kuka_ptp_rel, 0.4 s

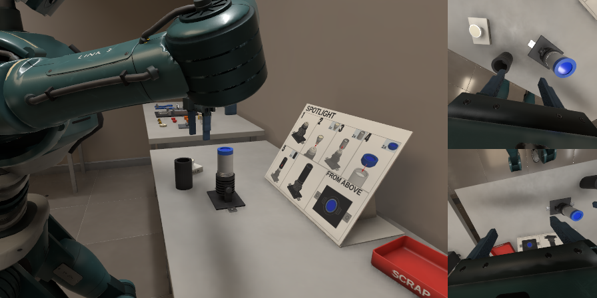R joints 101 36 -71 106 -73 112 -105, 394 -136 331, 0 0 -100, 0 100 0, 110. L joints 90 42 -82 110 -87 97 84, 425 155 196, 0 0 -100, 29 -96 0, 70. Torso joints 388. Base. Camera 209 -683 419, 32 90 -30, 94 -33 0

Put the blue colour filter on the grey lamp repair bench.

L: PTP_REL {A1 0.44, A2 -11.95, A3 -0.43, A4 -12.81, A5 -1.17, A6 0.23, A7 -13.24}
